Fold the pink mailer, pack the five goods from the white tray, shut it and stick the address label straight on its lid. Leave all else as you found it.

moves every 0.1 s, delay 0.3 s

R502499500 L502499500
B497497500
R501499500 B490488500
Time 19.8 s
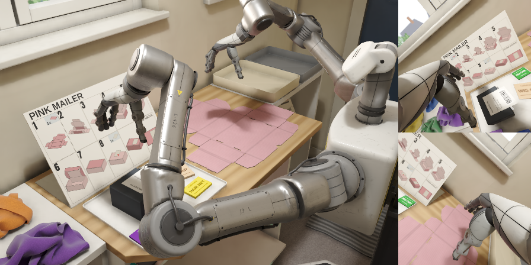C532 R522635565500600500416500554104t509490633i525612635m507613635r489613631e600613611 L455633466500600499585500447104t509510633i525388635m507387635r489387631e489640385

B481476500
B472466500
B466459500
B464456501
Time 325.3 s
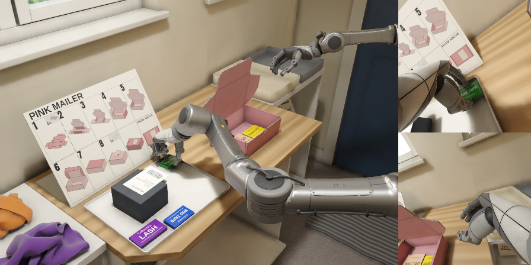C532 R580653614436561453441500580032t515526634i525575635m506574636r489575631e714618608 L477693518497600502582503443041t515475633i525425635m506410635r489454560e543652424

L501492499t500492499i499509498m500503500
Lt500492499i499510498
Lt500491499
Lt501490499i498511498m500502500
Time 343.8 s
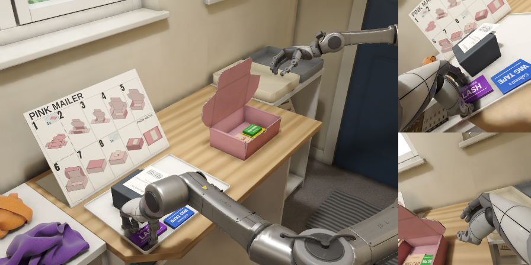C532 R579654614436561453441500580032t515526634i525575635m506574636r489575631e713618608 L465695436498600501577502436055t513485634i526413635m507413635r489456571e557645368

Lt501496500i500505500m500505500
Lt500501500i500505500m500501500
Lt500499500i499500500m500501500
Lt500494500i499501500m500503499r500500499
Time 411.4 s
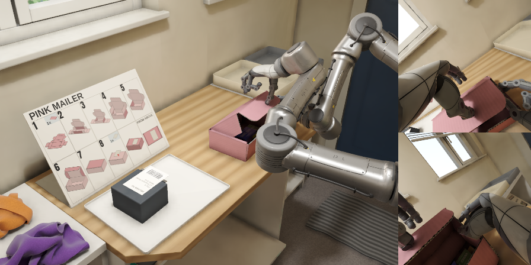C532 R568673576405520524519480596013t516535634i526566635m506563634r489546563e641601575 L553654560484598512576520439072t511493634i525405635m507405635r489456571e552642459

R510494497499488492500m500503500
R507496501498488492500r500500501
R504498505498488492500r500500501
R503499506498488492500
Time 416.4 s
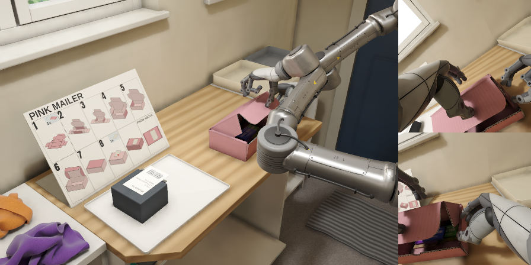C532 R569677579439564453440501580033t515527634i526576636m507576635r489543571e681592592 L552657560483598511580520444072t511493634i525405635m507405635r489456571e552644460

R500504500t500499501 L498508500
L498508500
R500505500 L498508500t500499501e498502499
L498508500t500498501
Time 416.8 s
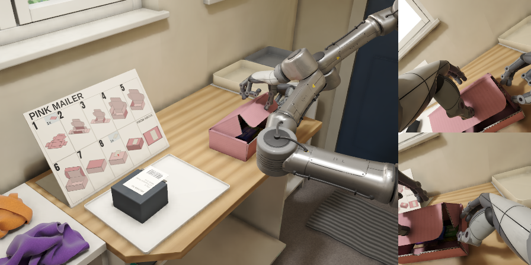C532 R569677580438564453440501580034t515526633i526576636m507576635r489543571e681592592 L552661560483598512581520445072t511493634i525405635m507405635r489456571e552646460

L498506500
L498506500
L498504500t501495500
R500504500 L498503500
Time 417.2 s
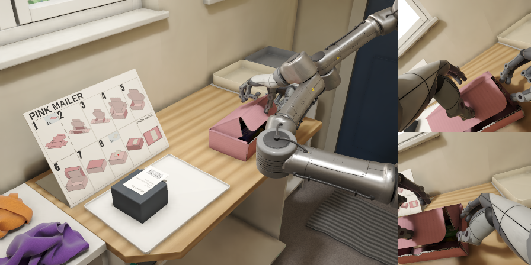C532 R569677580438564453440501580034t515526634i526576636m507576635r489543571e681592593 L552663560483598512581520444074t511495634i525405635m507405635r489456571e552647460

hold
Lt501494500
Rt500498501 L499501500
Lt501494500
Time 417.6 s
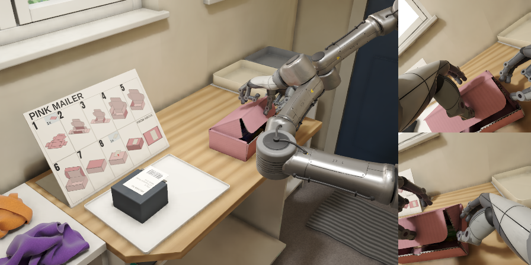C532 R569677580438564453440501580034t515526634i526576636m507576635r489543571e681592593 L551665560483598512581520445073t511495634i525405635m507405635r489456571e552648460

hold
Lt501494500
L499502499t501493500
L500503499
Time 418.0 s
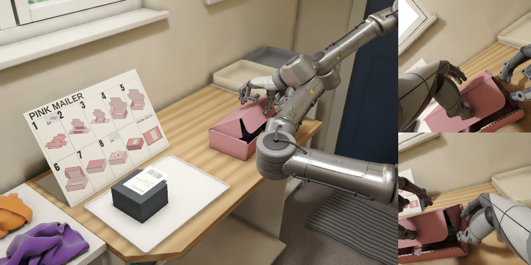C532 R569677580438564453440501580033t515526634i526576636m507576635r489543571e681592593 L551665560483598512581520444073t511494634i525405635m507405635r489456571e552648460

Rt500497501 L500504499
L500505499t501495501
L500506499500500500500
Rt499497500 L500507500499500500500
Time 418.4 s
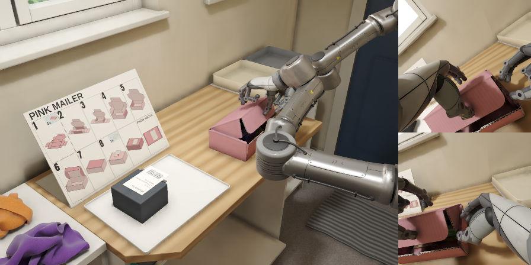C532 R569677580438564453440501580033t515526634i526576636m507576635r489543571e681592593 L551665560483598512581520444071t512492633i525405635m507405635r489456571e552649459

L499507500
L499507499500501499500
L500507499500500499500
R500505499 L500507499499500499500
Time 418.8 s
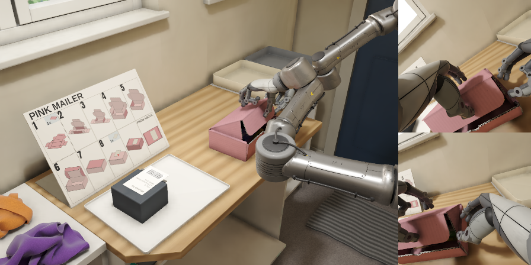C532 R569677580438564453440501580034t515526634i526576636m507576635r489543571e681592593 L552668560484598510581519444071t511493634i525405635m507405635r489456571e552650459

L500508500499500499500
L500507500
Rt499496500 L499506500500500499500
L499505499t501495500
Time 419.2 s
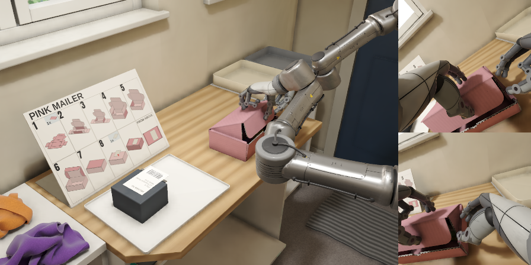C532 R569677580438564453441501580033t515526634i526576636m507576635r489543571e681592593 L552670560485598509581517444071t512492634i525405635m507405635r489456571e552651459

hold
L500502500500500500500
hold
Rt499496501 L499502500
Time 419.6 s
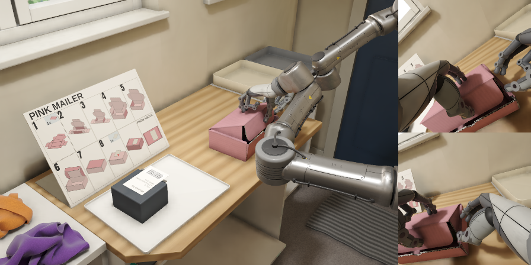C532 R569677580438564453441501580034t515526634i526576636m507576635r489543571e681592593 L552673560487599509581516444072t511493634i525405635m507405635r489456571e552652459

Lm501501500
hold
Lm500501501
Lm500502501
Rt499496501 L500501500499501499500
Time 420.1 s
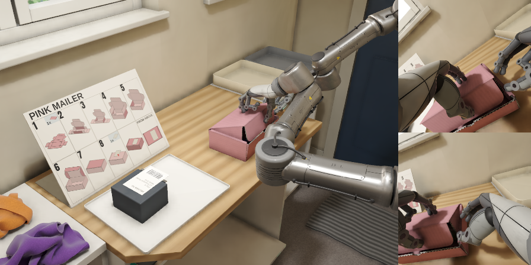C532 R569677580438564454441501580034t515526634i526576636m507576635r489543571e681592593 L552673560486599509581516444072t511493634i525405635m507405635r489456571e552653459

L501501499
L501501498
L502501498
L503501497499500498500m500504500
Rt499496501 L503501497498500497500
L503501497498500497500t500496500i500502501m500502500
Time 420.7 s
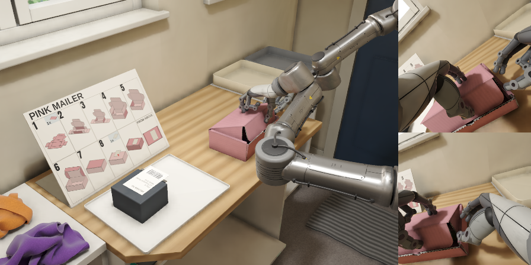C532 R569677580438564453441501580034t515526634i526576636m507576635r489543571e681592593 L553673559487599508581516443073t511493634i525405635m507403636r489456571e552652459

L503502497498500497500t500495500i500505501m500504500r500500499
L503504497497501496500t500495500i500507500m500506499r500500497
R500504499 L503505498497501496500t500495500m500507499
L503505498497500496500t499497500m500507500r500500497
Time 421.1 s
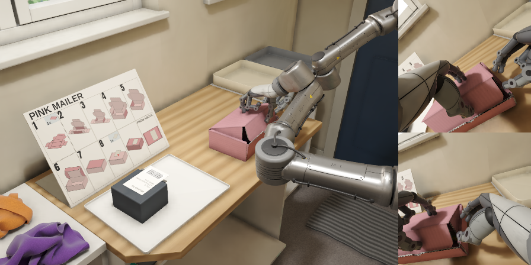C532 R569677580438564453441501580034t514526634i526576636m507576635r489543571e681592593 L554672558489599507582512443073t512490634i526402635m507398636r489456571e552652459

L502506498497500496500t500498500i500506500r500500497
L501506498497500496500t499502500i500502500r500500497
L501504498497500496500t499504500r500499498
L501505498497500495500t499504500i500499500r500499500
